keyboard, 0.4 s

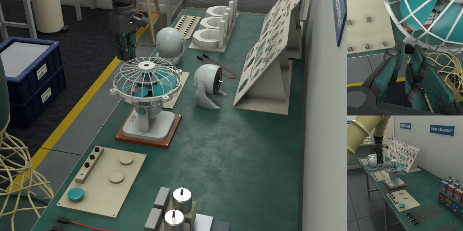R -157 630 1250, 0 100 0, -65 0 -76, 13. Base. Camera 844, 0 57 82, 100 1 0

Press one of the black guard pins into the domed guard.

> f3 x6
